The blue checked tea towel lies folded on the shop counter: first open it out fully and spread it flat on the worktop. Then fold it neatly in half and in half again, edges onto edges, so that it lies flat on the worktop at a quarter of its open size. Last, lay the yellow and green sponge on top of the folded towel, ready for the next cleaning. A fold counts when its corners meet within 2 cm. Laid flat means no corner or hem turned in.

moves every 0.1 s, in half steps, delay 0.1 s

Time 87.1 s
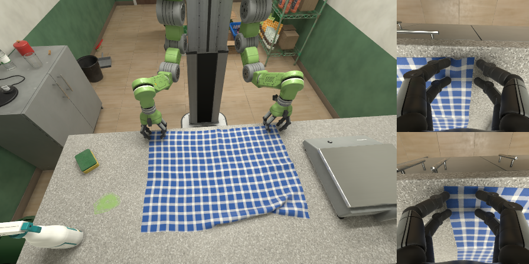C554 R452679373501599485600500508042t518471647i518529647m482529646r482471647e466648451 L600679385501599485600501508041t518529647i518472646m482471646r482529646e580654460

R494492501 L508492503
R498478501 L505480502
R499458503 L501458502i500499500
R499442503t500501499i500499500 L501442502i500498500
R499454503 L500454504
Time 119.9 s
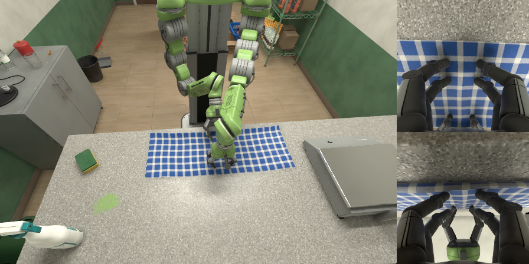C554 R527677367506569428600500508042t518471647i518529647m482529647r482471647e487681462 L529680336500600500400500492042t518529646i518471646m482471646r482528647e549616411

R501506502
L502506504r500501500
hold
Rt501501500 Li500501500
Rt501502500i500498500m500498500r500502500 Lt500498500m500501500r500499500
Rt500505500i500495500m500495500r500505500 Lt500496500i500504500m500504500r500496500
Lt500496500
Rt500505500m500495500r500505500 Lt500496500i500504500m500504500
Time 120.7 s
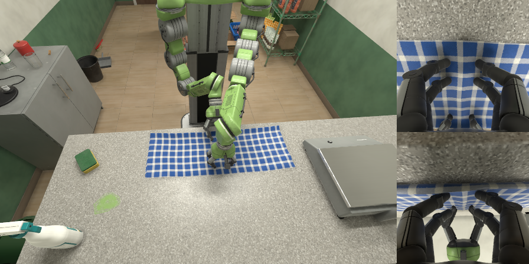C554 R527677368506569428600499508038t518473647i518527646m482526647r482473646e487681462 L529680336500600500400500492038t518527646i518472646m482472646r482527646e549616411

Rt500505500i500496500m500495500r500505500 Lt500496500i500504500m500504500r500496500
Rt500505500i500496500m500495500r500505500 Lt500496500i500504500m500504500
Rt500506500i500496500m500495500r500505500 Lt500496500i500504500m500504500r500496500
Rt500506500i500496500m500495500r500505500 Lt500496500i500504500m500504500
Rt501506499i500496500m500495500r500505500 Lt500496501i500504501m500504501r500496501
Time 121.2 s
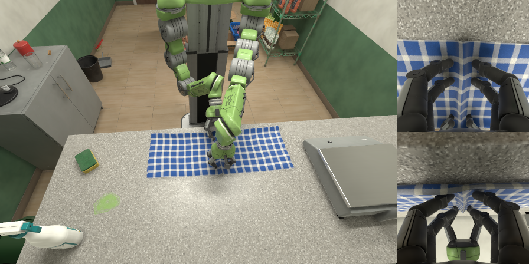C554 R527677368507569428600499508028t518479647i518523646m482519647r482480646e487681462 L529680336500600499400500492028t518521646i518477646m482477646r482522646e549616411

Rt501506499i500496500m500495500r500505500 Lt500496501i500504501m500504501
Rt501506500i500496501m500495500r500505500 Lt500495500i500504500m500504500r500496500
Ri500496500m500495500r500505500 Lt500494499i500505500m500505500r500495500
Rt500505500i500496500m500495500r500505500 Lt500494499i500506500m500505500r500495500
Rt500506500i500495500m500495500r500505500 L502506504t500495500m500505500r500496500
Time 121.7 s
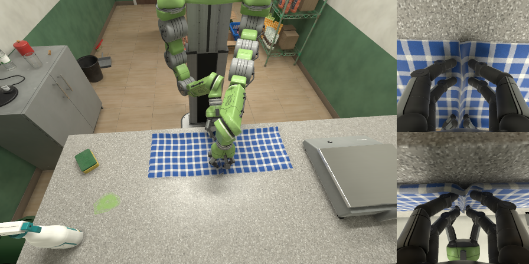C554 R526677368506569428600500508017t518486647i518519647m482512647r482487647e487681462 L529680336500600499400500492016t518515647i518483647m482483647r482517646e549616411

Rt500506500m500495500r500505500 Lt500495500i500505500m500505500r500495500
Rt500506500i500496500m500495500r500505500 Lt500495500i500505500m500505500r500495500
Rt500506499i500495500m500495500r500505500 Lt500495500i500506500m500505500
Rt500507499m500495500r500505500 Lt500494500i500506500m500505500r500495500
Rt501506499i500495500m500494499r500506499 Lt500494500i500507500m500506500r500495500
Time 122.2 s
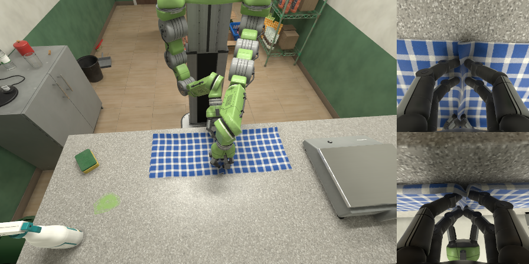C554 R527677368507569428600499509006t518494647i518516647m482507647r482493647e487681462 L529680336500600499400500492004t518509647i518488647m482488647r482511647e549616411

Ri500499500m500495499r500505499 Lt500498499i500507499m500506499r500495500
Rt501507497i500490497m500489495r500511495 Li500503499m500506500r500495500
Rt500512494i500482493m500481491r500518491 Li500503498m500507499r500493499
Rt500515492i500477490m500476487r500524487 Lm500508499r500493499
Lt500494497i500509496m500509496r500491496
Lt500489495i500517493m500516492r500484492
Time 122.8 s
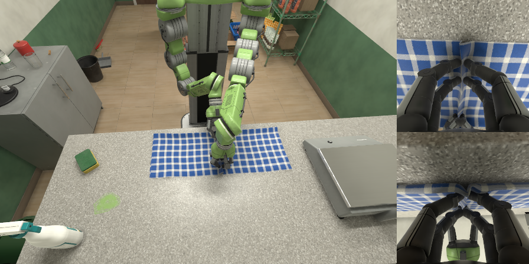C554 R527677368507569428600499508001t518497647i518514647m482505648r482494647e487681462 L529680336500600499400500492002t518508647i518490647m482491648r482508648e549616411

Lt500484492i500523489m500523487r500477487
hold
hold
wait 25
R500482500503500501500 L502484504496500500500
R499458498 L502458504489500501500
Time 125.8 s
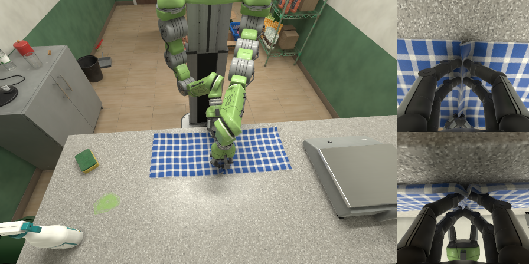C554 R527677368506569428600499508001t518497647i518514646m482505648r482495647e487681462 L529680336500600500400500492000t518507647i518491647m482491648r482508647e549616411

R500432496502498499500 L503430501485498501500
R500418496501492502500 L508416503483492501500
R491410491500480513500 L518408500482476504500
R482412486500470524500 L528412498482460509500
R479414479499466531500e507466468 L531414496483452510500e517502508
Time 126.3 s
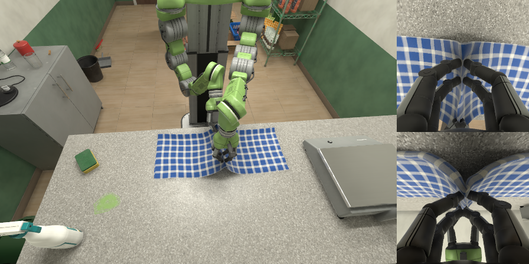C554 R526661366509571430599503515001t518497647i518513646m482505648r482495647e492673453 L530663335499599486401497485000t518507647i518491647m482491648r482507647e551618417

R481416474497464532500e512442446 L531414496483450510500
R484414470499462531500 L530412497482452513500
R483416468499462531500 L530414499483452515500
R485416467497462532500 L530416499484452517500
R487416464495462531500 L529414500482454517500
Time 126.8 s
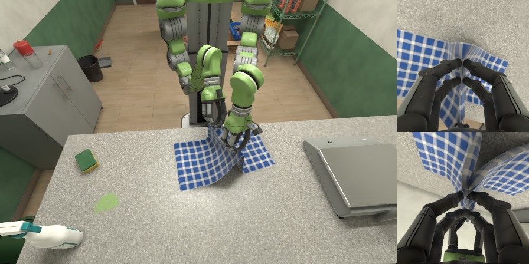C554 R522641359511573432587526542000t518497647i518513646m482505648r482495647e495657440 L537643333498596471415483450000t518507647i518491647m482491648r482507647e555617419

R488416461495462531500 L527414501483454519500
R489416459497462530500 L525414501483454521500
R493416457496460529500 L522414501482456522500
R496416453494460529500 L521416501482456524500
R497416451492460530500 L519416502483456526500
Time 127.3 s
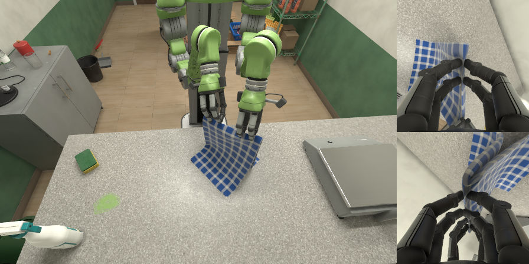C554 R519618347515574435554549569000t518497647i518513646m482505648r482495647e494636427 L545618332497589454451458423000t518507647i518491647m482491648r482507647e557613419

R501416451494462529500 L519416502482458528500
R503418450494462529500 L515416504482460528500
R505420449491462528500 L514418502482460528500
R505432458493466523500 L510432502485466525500
R503448470494476516500 L506448504490476520500
